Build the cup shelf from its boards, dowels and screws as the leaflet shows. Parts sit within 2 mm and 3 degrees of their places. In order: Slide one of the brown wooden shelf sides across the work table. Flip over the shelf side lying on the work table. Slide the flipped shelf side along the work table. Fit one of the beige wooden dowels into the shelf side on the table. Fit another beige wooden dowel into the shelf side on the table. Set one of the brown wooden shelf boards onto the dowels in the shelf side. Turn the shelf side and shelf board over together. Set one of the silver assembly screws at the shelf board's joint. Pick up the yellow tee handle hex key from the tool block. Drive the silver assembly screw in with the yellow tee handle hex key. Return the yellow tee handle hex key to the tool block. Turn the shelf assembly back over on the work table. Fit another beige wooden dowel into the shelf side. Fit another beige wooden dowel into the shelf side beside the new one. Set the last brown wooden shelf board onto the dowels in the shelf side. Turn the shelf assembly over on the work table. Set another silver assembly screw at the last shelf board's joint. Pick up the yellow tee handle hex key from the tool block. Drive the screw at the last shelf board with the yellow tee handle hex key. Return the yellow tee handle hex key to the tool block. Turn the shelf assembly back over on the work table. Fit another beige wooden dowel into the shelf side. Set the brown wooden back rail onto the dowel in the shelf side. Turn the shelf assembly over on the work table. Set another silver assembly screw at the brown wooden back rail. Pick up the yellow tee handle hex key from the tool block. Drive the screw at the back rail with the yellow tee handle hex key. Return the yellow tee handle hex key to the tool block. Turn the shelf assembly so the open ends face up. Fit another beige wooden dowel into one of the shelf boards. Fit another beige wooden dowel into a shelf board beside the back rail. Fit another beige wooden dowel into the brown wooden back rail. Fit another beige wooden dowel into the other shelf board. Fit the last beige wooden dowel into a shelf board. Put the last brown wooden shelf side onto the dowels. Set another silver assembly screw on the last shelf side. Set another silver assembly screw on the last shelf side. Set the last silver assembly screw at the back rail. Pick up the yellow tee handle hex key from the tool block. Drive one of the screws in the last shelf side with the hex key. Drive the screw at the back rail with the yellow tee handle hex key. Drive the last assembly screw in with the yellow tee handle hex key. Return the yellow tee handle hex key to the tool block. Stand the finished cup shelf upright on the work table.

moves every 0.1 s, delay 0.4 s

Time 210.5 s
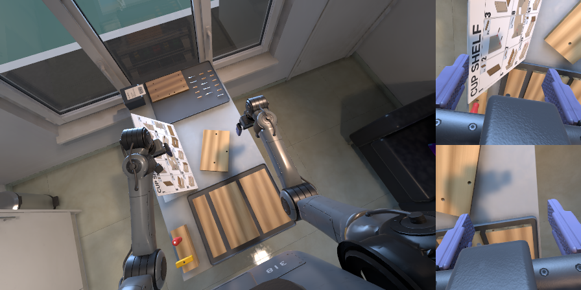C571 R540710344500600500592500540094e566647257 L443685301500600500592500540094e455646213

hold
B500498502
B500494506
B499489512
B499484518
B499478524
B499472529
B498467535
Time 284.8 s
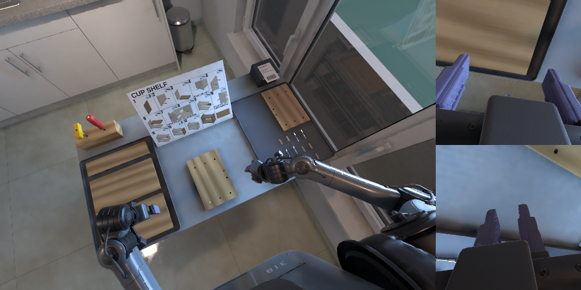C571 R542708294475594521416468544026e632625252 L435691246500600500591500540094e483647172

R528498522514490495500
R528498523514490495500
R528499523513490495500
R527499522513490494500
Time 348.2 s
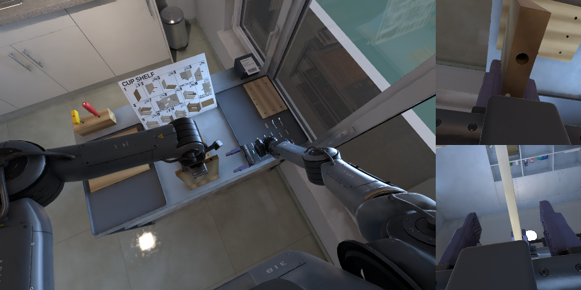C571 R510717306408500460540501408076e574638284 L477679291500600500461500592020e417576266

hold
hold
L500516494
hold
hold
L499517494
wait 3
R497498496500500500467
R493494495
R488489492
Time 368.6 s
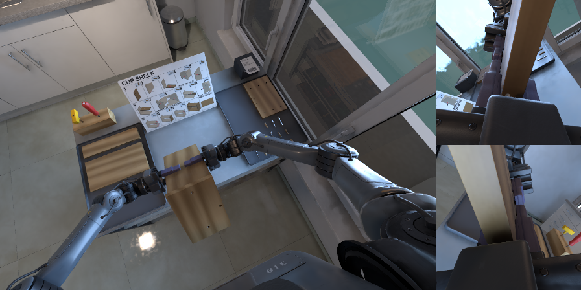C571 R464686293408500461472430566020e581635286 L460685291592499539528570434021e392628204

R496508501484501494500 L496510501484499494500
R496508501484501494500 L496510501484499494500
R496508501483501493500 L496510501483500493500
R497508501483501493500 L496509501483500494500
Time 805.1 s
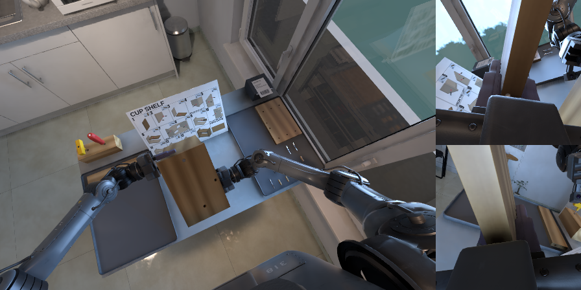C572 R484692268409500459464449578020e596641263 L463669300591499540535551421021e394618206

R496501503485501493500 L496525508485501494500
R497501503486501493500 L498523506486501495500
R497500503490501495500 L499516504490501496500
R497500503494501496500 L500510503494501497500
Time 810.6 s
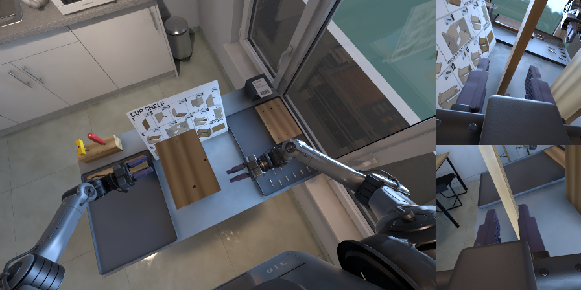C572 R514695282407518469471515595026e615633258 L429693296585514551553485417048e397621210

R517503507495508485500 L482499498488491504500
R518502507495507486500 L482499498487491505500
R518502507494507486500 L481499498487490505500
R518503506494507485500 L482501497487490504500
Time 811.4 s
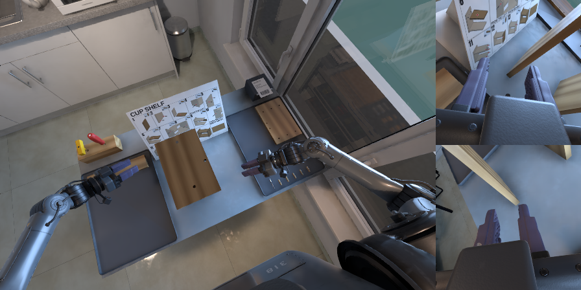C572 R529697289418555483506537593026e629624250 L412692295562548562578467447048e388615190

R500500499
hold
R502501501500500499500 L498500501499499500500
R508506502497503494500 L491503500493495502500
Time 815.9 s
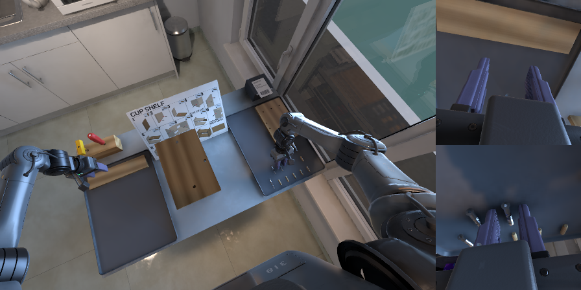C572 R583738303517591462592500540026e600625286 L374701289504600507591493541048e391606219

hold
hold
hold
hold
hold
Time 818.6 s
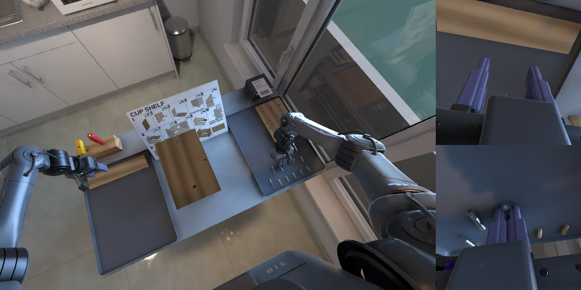C572 R582738303517591461592500539006e600625286 L374701289504600507591493541048e391606219

R490475499503494509500
R486473498504492512500e533478497
R484472498505491513500
R484472498505490514500
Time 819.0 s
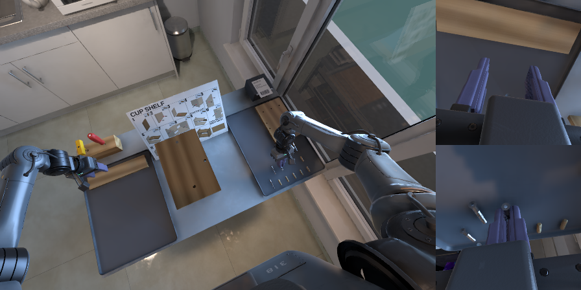C572 R582735303516591462591501541006e603624285 L374701289504600507591493541048e391606219

R484473497504490514500
R484473497504491514500
R483474498505491513500
R482475498505491512500
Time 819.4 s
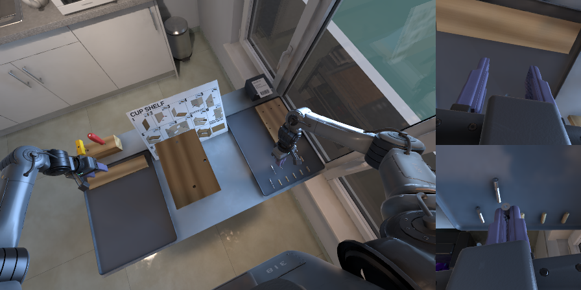C572 R576723303505595470585512552006e617616283 L374701289504600507591493541048e391606220

R480474496504491513500
R478472495505491514500
R478472494505491514500
R477472493505491514500
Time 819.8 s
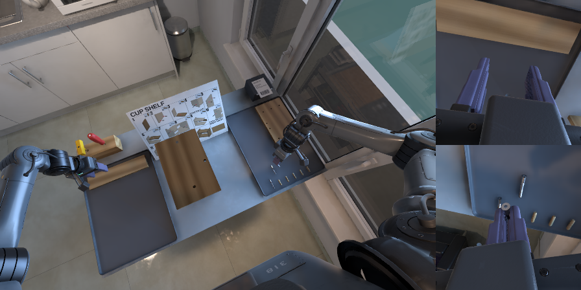C572 R569711301490597477572523565006e627607280 L374701289504600507591493541048e391606219

R477471494505490514500
R477470494505490513500
R477470494505491513500
R478471494505491514500
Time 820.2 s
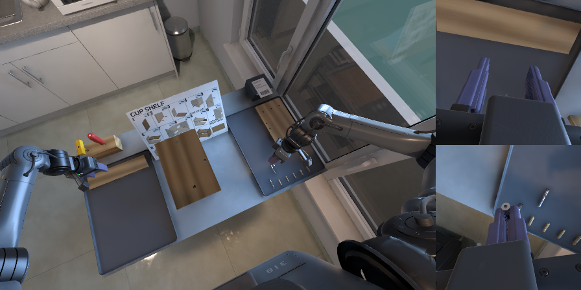C572 R559698299473595481557531576006e634599278 L374701289504600507591493541048e391606219

R479471493505490514500
R479470493505490514500
R478470493505490514500
R478470493504490514500
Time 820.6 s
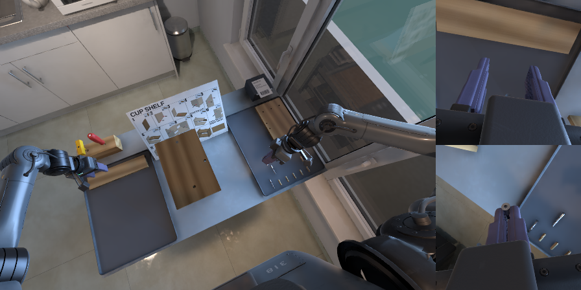C572 R549685296457589484538534586006e638592276 L374701289504600507591493541048e391606219

R479470492505491514500
R478471492505491514500
R475473491505490513500
R469476490505490513500
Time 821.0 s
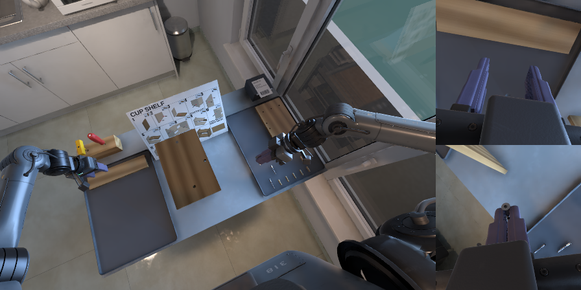C572 R539672293442580483517532593006e641586275 L374701289504600507591493541048e391606219

R463481486505491514500
R459485482505491514500
R457487481505491513500
R458488481505491513500
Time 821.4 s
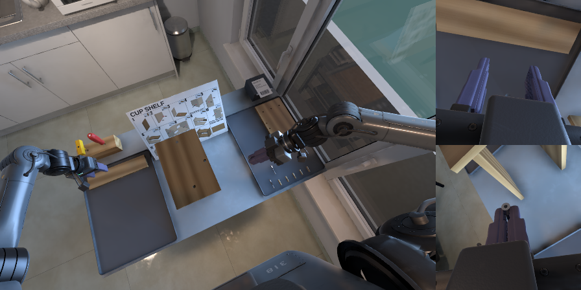C572 R529659290429568479496526596006e642584275 L374701289504600507591493541048e391606219

R460488481504491512500
R463489482504492511500
R466493484504493510500
R469499486503495508500
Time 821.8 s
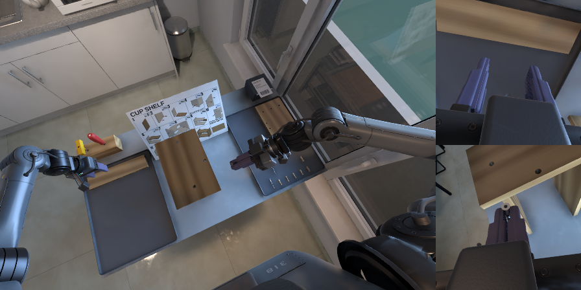C572 R512651282420554473478516596006e636596277 L374701289504600507591493541048e391606219

R473504487502497505500
R477509488501498502500
R481510491501499501500
R485509494
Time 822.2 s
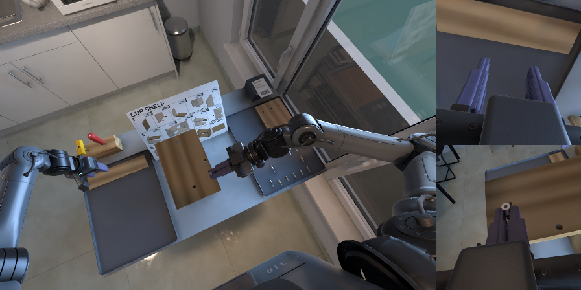C572 R495647274416542465464504593006e626611279 L374701289504600507591493541048e391606219

R492508497500500501500
R497508499
R500506500
R500504500
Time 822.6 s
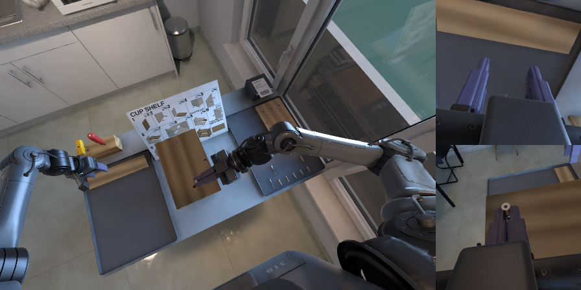C572 R484650269415538463460500592006e616620279 L374701289504600507591493541048e391606219

hold
hold
hold
R500500500500500499500
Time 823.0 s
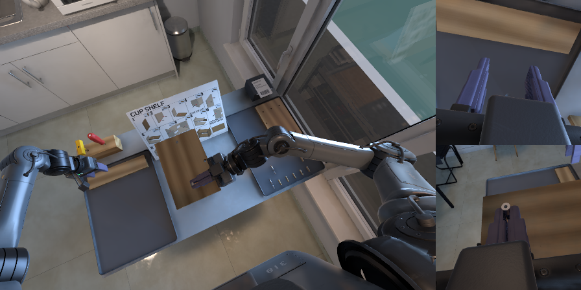C572 R482654268415537463460500592006e614622279 L374701289504600507591493541048e391606219

R501500500501500498500
R501500500502500497500
R501501500502500495500
R501500500502499495500
R501500500502499496500
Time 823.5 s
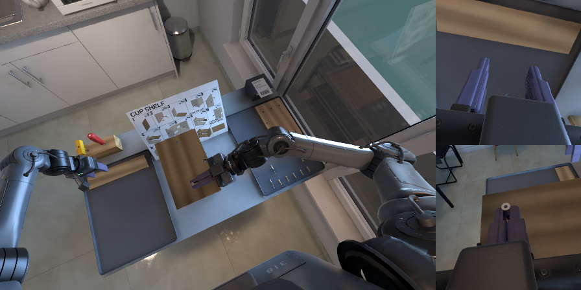C572 R482654268415538463460500592006e614622279 L374701289504600507591493541048e391606219

R501500500501500497500
hold
hold
R500501500
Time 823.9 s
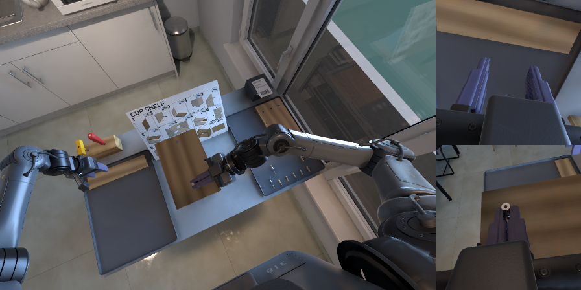C572 R482654268418544464460500592006e613622281 L374701289504600507591493541048e391606219

hold
R500502500
R500502500
R500502500
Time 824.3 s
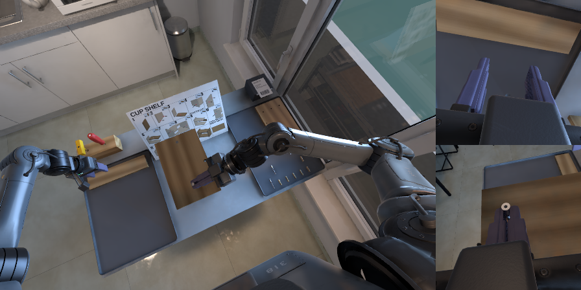C572 R482654269419546464460500592006e612621281 L374701289504600507591493541048e391606219

R500502500
R500502500
R500502500
R500502499
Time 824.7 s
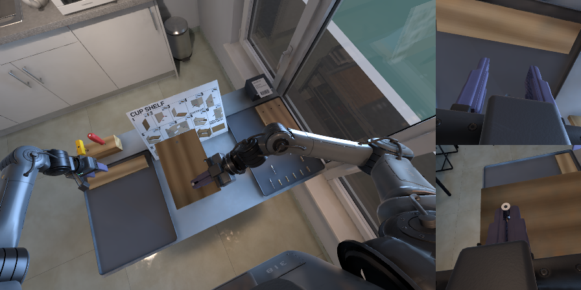C572 R482655269419546464460500592006e612621281 L374701289504600507591493541048e391606219

R500502499
R500502500
R500502501
R500502500
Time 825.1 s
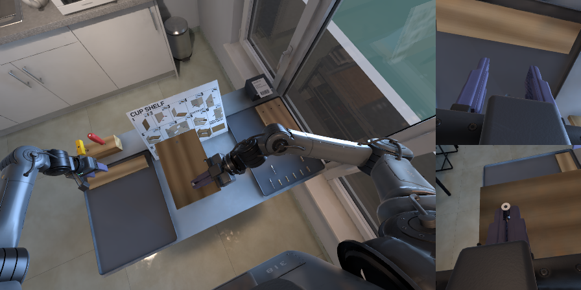C572 R482656269419546464460500592006e612622281 L374701289504600507591493541048e391606219

R501503500
R501502501
R500502501
R500502501
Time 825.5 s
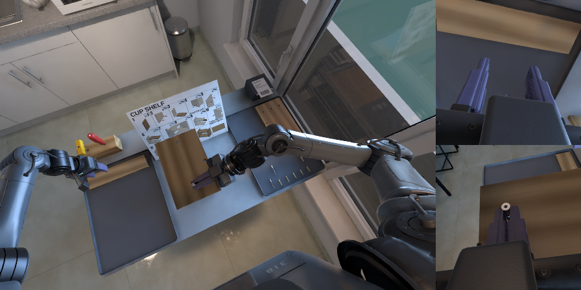C572 R482657268419546464460500592006e612622281 L374701289504600507591493541048e391606219

R501502500
hold
hold
R500500501500500499500
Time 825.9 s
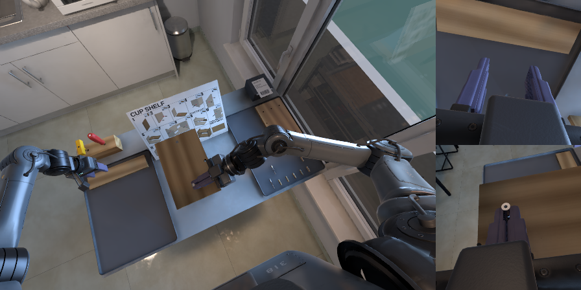C572 R482658268419546464460500592006e612622280 L374701289504600507591493541048e391606219

hold
hold
R501500500501500500518
hold
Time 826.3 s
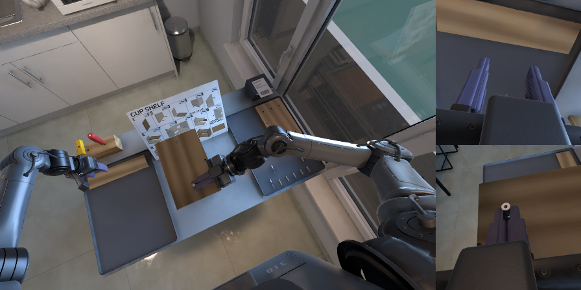C572 R482658268419546464460500592006e612622280 L374701289504600507591493541048e391606219

hold
hold
hold
hold
hold
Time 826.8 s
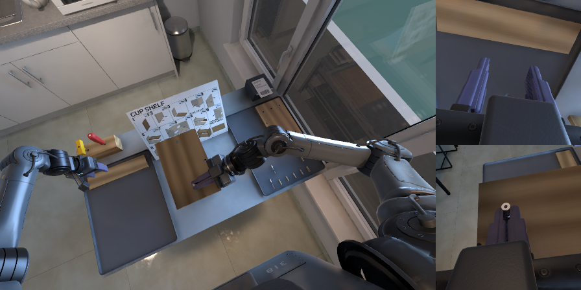C572 R482658268419547465460500592006e612622280 L374701289504600507591493541048e391606219

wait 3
R503498501
R507495503
R513493506
R517491507
R522493510499500501519
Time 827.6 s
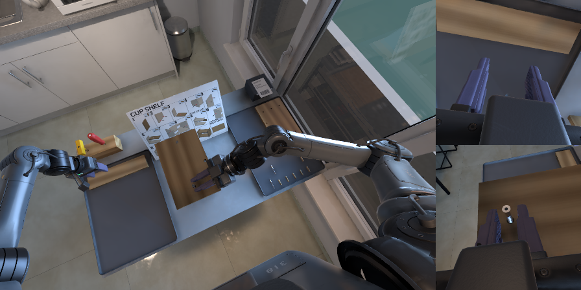C572 R483658268419547465460500592024e612622280 L374701289504600507591493541048e391606219

R528496512498500504500
R533501512497500506500
R537504513497500507500
R540507513496500509500
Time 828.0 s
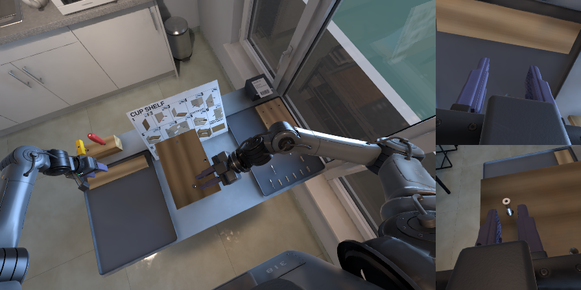C572 R488655271419547465460500592024e617618281 L374701289504600507591493541048e391606219

R542510514496500510500
R539514513496500509500
R533519511496500509500
R526526508496500509500
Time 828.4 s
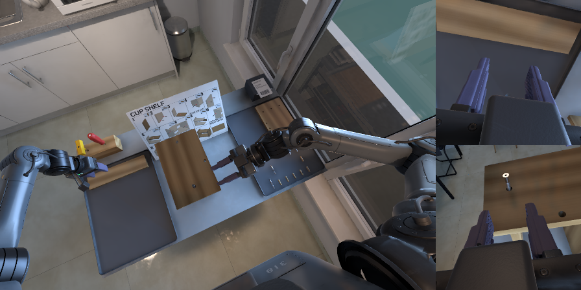C572 R502655276416539463460500592043e629608276 L374701289504600507591493541048e391606219

R521534505496500508500
R518539503496500508500
R516538503496500508500
R515536504497500507500
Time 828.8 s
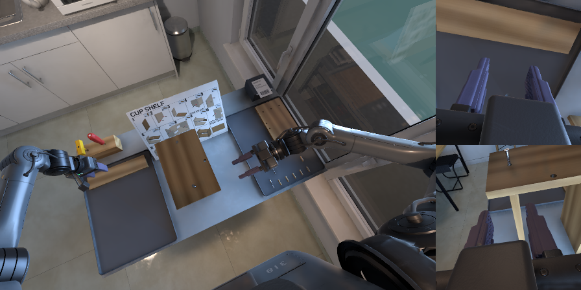C572 R519661282411524461460500592043e636601272 L374701289504600507591493541048e391606219

R514535505497500507500
R510530504497500506500
R506520502
R504511501500500501500
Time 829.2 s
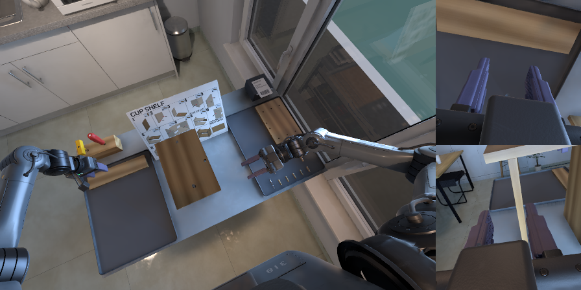C572 R528677284409510460460500592043e631610272 L374701289504600507591493541048e391606219

hold
hold
hold
hold
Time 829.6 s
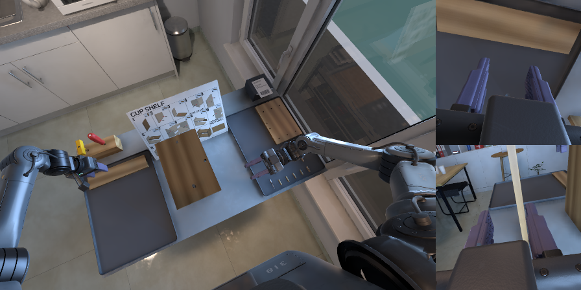C572 R533690285408501460460500592043e622618275 L374701289504600507591494541048e391606219

B503501500
B513506500
B526512500
R496499503500500501500 B538518500
B546522500
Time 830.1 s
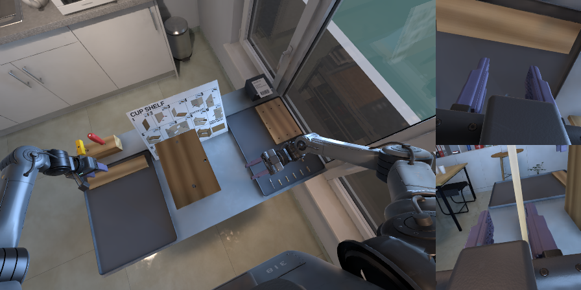C572 R533691285408501460460500592043e621619276 L374701289504600507591493541048e391606219

B551524500
B552524499
B549523499
B542520500
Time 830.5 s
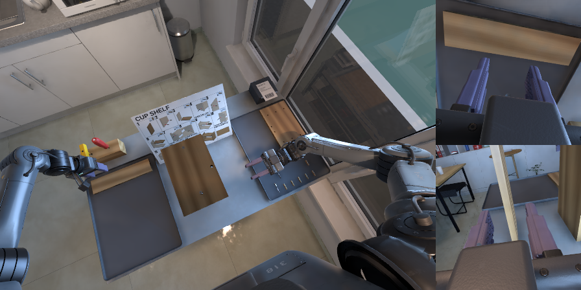C571 R525686287409500459459500591043e612614278 L365697289504600507591493542048e383601219

B532515500
B519509500
hold
hold
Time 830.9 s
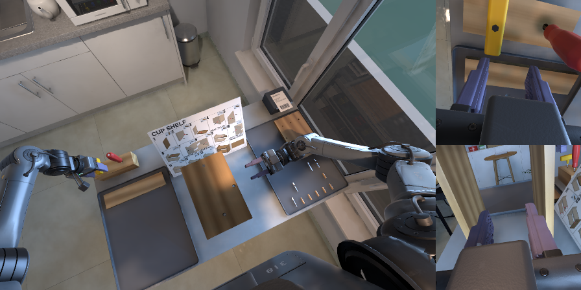C571 R531695285409500459459500591043e618623276 L371706287504600507591493542048e389610217

hold
hold
hold
hold
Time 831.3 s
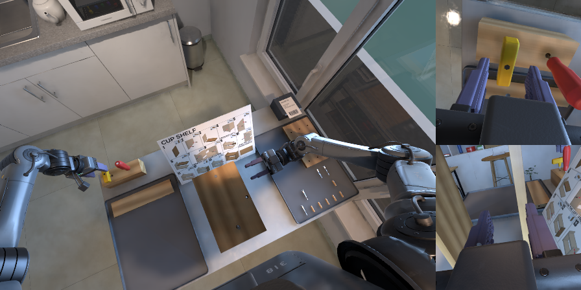C571 R532690286408500460460500592043e620618276 L373700290504600507591493540048e390605220

L500501500
L500505500
L500510500
L501516499499500500500
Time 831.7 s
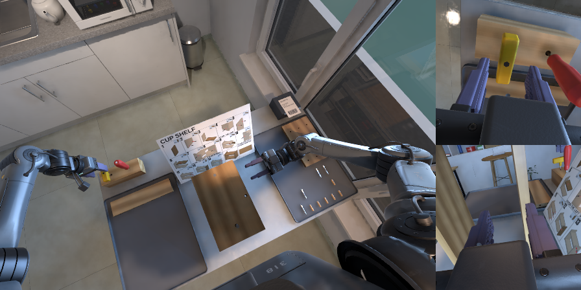C571 R534690285408500461461500592043e622618275 L375701291504600507592493540048e391605221

L500519499
L501520500
L501519499
L501518500
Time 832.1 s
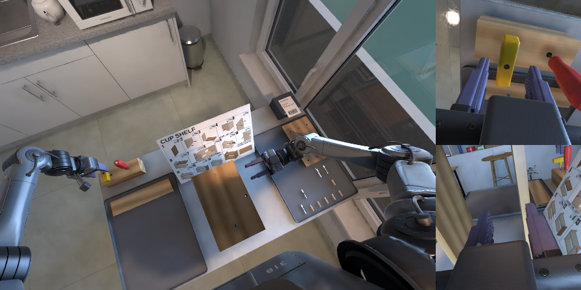C571 R531691285408500460460500592043e618619276 L372704288504600507591493541048e390607219

L500517502500500500460
L500514502500500500460
L501511502500500500460
L500507500
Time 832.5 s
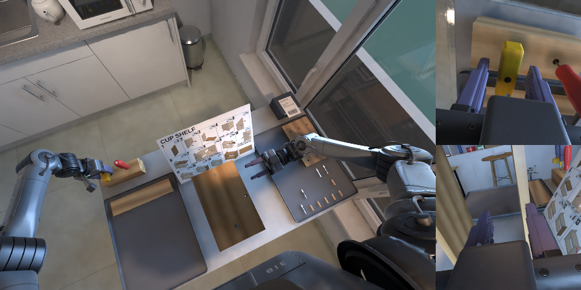C571 R531691285408500460460500592043e618619276 L372712287504600506591494541048e394609223

L500503500
L499501499500500500467
hold
L502500500500500500500
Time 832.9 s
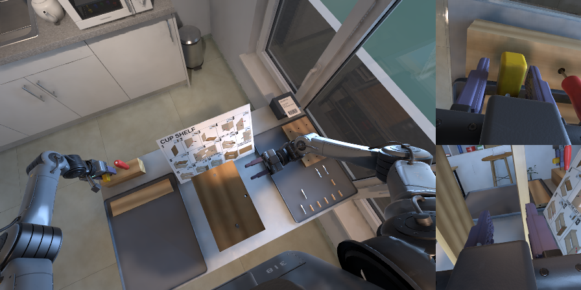C571 R531691285408500460460500592043e618619276 L372719288505600506591493541048e400611230

hold
hold
hold
hold
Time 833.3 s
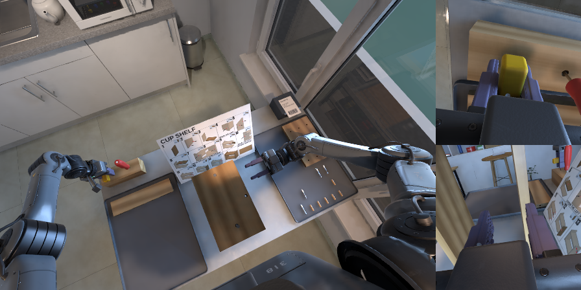C571 R531691285408500460460500592043e618619276 L372719288504600506591494541026e401611230

L501500500499500500500
L501498500
L500494500497500502500
L499489500497500502500
L499482501497500502500
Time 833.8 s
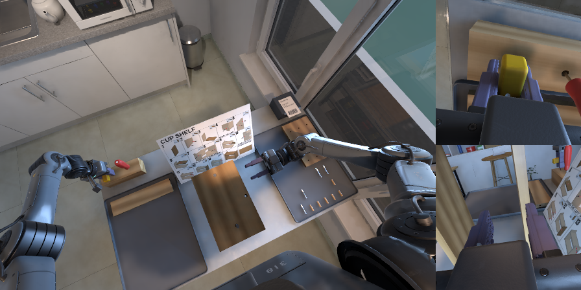C571 R531691285408500460460500592043e618619276 L372719288504600506591494541026e400611230

L499475500
L500470501
L499468499
L501465499
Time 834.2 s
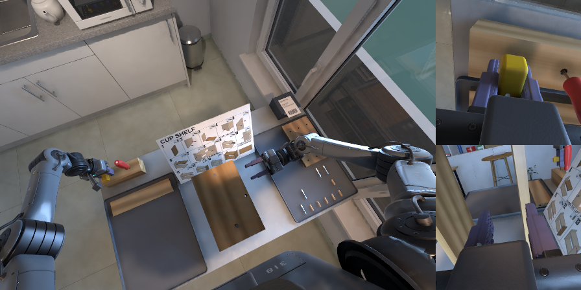C571 R531691285408500460460500592043e618619276 L372717288501600502591498541026e400610230

L502463498
L504460496500501500500e484485487
L505458494499502500500e482478488
L506456494499503500500e481471490
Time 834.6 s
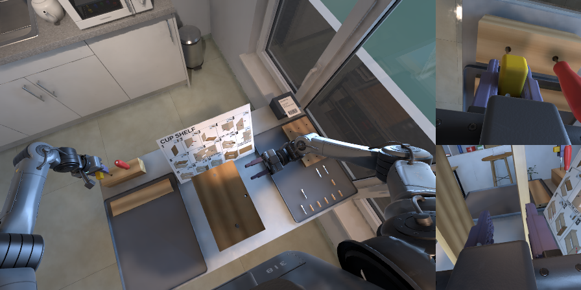C571 R531691285408500460460500592043e618619276 L372704288500600501591499541026e393607224

L508455495500503499500e483469492
L513457498500503499500e486465495
L519460500499503499500e490463500
L525466502499503499500e494467505
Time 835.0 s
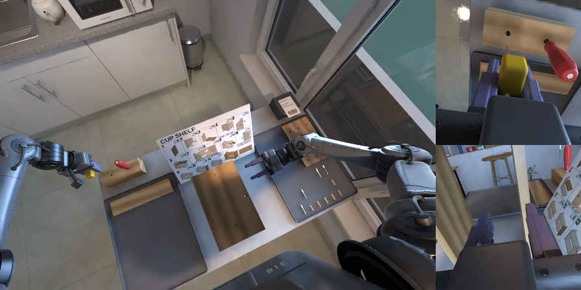C571 R532690286408500460460500592043e620618277 L375686289500600501592500540026e386599219

L529470505500503500500e497470508
L534469506500503500500e500470512
L537466506499503499500e502468513
Re501500500 L537467505499504499500e504469513
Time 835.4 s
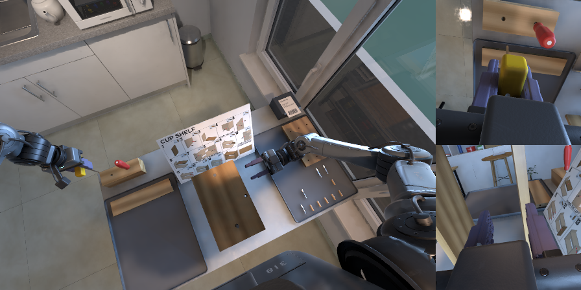C571 R531691285408500460460500592043e618619276 L379667285500600501593500536026e378584214

L537468504499504500500e506470514
L537468507500503500500e509464515
L536470507500503500500e511464515
L537471506500503499500e514463516
